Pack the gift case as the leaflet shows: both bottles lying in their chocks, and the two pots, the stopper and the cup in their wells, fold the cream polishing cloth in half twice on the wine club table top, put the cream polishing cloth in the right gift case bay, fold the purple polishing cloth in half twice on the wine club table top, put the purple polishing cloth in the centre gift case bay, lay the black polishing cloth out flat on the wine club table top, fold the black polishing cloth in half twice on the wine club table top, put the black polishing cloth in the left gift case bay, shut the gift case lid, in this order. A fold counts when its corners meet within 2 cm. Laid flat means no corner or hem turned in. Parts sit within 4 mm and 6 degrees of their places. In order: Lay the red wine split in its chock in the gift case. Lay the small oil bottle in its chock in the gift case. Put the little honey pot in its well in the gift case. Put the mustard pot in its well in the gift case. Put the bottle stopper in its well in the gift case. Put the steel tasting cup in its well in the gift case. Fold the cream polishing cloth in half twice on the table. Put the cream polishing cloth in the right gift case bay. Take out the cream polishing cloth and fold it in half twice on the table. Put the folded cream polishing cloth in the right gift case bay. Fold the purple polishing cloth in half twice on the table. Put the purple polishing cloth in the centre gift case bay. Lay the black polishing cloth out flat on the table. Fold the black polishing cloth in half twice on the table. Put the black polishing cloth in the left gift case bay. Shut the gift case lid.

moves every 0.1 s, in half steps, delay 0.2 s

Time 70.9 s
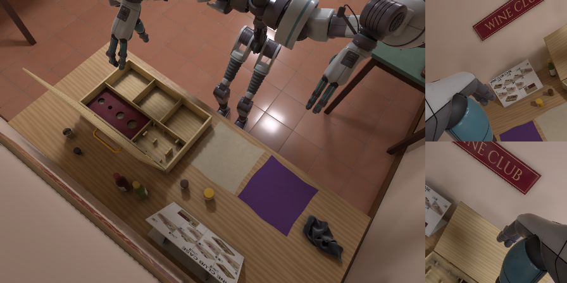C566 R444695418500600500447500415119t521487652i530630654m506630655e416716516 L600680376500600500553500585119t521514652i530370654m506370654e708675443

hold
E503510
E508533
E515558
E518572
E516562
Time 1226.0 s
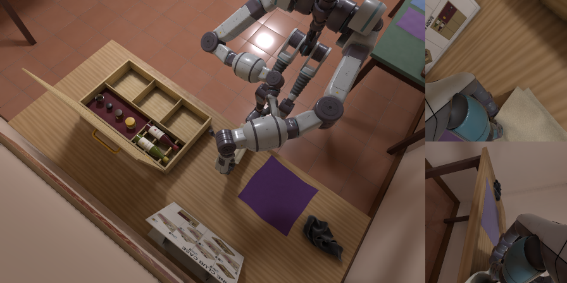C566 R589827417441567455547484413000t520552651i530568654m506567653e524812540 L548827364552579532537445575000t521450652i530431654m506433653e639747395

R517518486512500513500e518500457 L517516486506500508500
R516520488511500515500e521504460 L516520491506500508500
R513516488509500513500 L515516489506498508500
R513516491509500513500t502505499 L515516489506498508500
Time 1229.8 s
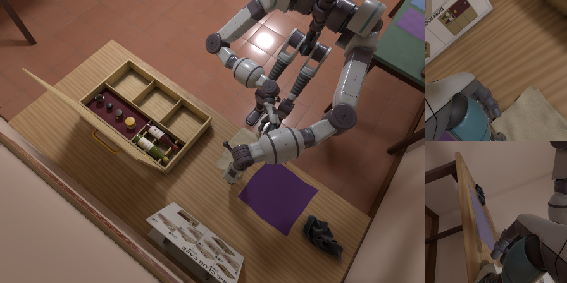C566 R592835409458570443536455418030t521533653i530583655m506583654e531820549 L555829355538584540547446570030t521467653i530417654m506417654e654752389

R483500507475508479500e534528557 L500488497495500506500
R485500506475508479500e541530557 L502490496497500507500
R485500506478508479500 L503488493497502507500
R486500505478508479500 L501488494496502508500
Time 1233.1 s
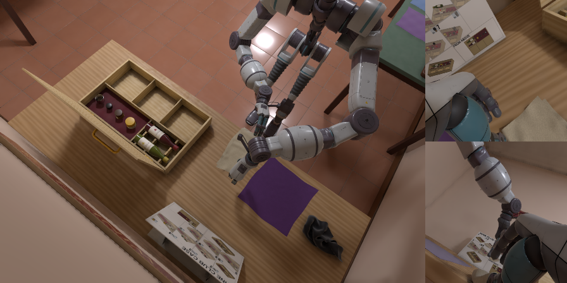C566 R587833410475547415486412455029t521534653i530582655m506583654e569842578 L556820352519594527558467574030t521467653i530417654m506416654e673748383

R517502493
R516502491e505502489
R517502490
R516502491
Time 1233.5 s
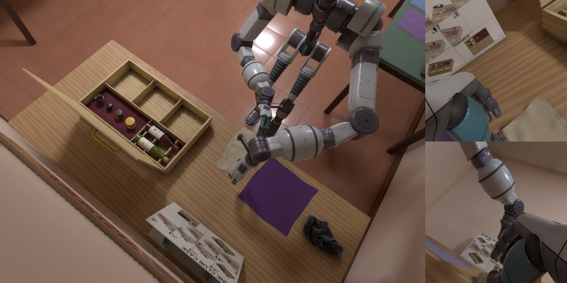C566 R591833408475547415486412455029t521534653i530582655m506583654e572843576 L556820352519594527558467574030t521467653i530417654m506416654e673748383

R513504493
R506502495
R503500498
hold
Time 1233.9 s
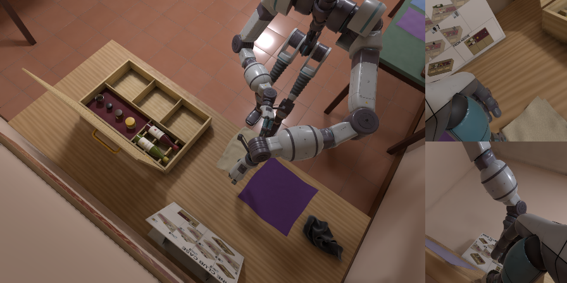C566 R594834406475547415486412455029t521534653i530582655m506583654e574843573 L557820352519594528558467574030t521467653i530417654m506416654e673748383

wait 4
R500502503
hold
hold
hold
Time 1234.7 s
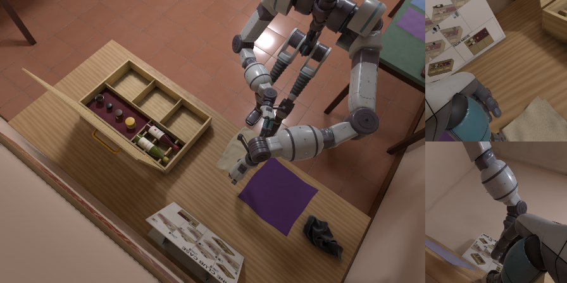C566 R594834406475547415486412455029t521534653i530582655m506583654e574843573 L556820352519594527558467574030t521467653i530417654m506416654e673748383

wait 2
R504500505
R508500511
R513502518
R514500522
R513500525
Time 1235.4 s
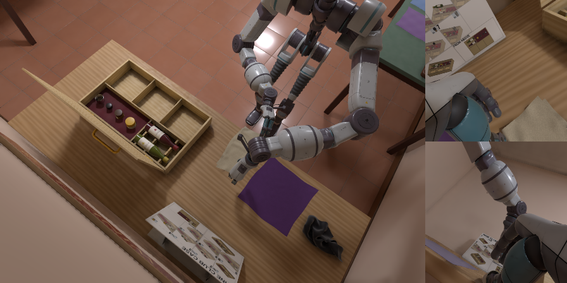C566 R595834407475547415486412455029t521534653i530582655m506583654e575843574 L556820352519594528558467574030t521467653i530417654m506416654e673748383

R510498527
R509496526
R506496525e494496522
R502498523500502500500
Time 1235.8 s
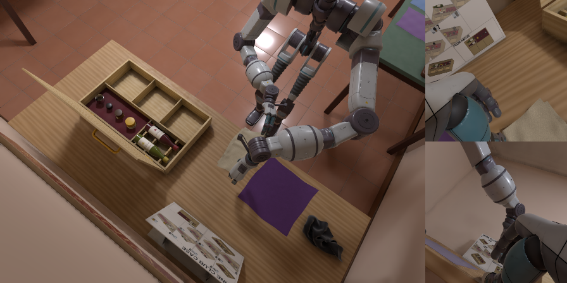C566 R597834412475547415486412455029t521534653i530582655m506583654e576843579 L557820352519594528558467574030t521467653i530417654m506416654e673748383

R494498522500504500500
R484498519500508500500
R478498518500508500500
R477500516500510500500
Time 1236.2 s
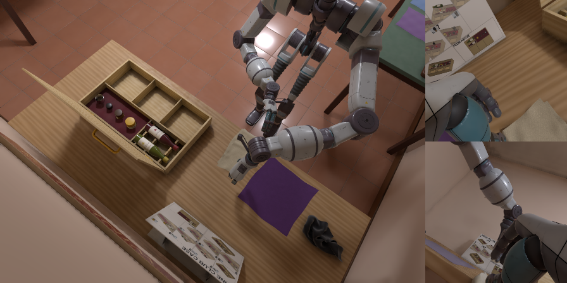C566 R597833417474547416486412455029t521534653i530582655m506583654e576843583 L556820352519594527558467574030t521467653i530417654m506416654e673748383

R476500515500510500500
R479498515498510501500
R479496515498510501500
R478498518500510500500e501498512
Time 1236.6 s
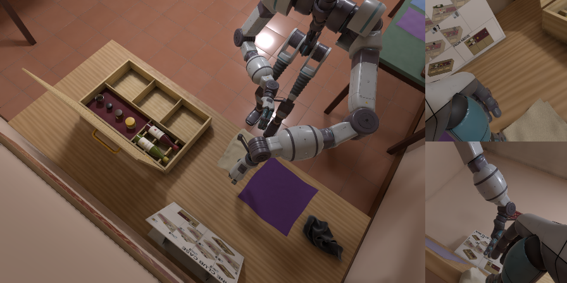C566 R593833421469548418483412456029t521534653i530582655m506583654e577842587 L556820352519594528558467574030t521467653i530417654m506416654e673748383

R477498516500510500500
R478498514500510500500
R478498511500508500500
R476500508
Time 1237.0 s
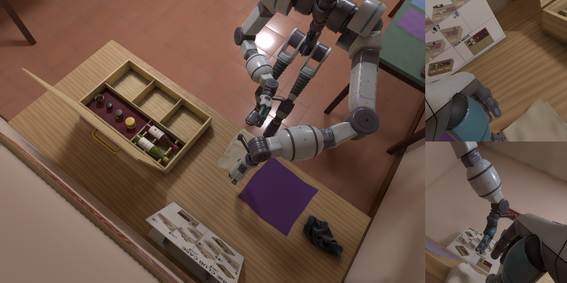C566 R588832425464547420480412457029t521534653i530582655m506583654e577842589 L557820352519594528558467574030t521467653i530417654m506416654e674748383

R474504501
R473508497500502500500 L500500500
R475510496
R483516497
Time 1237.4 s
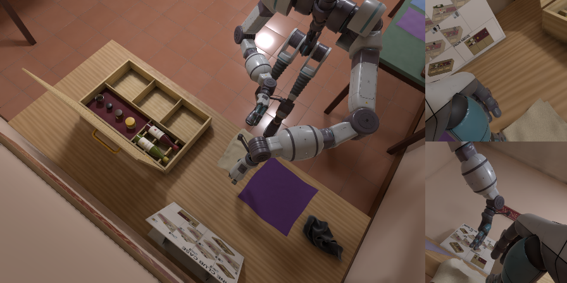C566 R583833426461547421479412458029t521534653i530582655m506583654e577841591 L557820352519594527558467574030t521467653i530417654m506416654e674748383

R492522499
R497528500
R500528500
R502524499
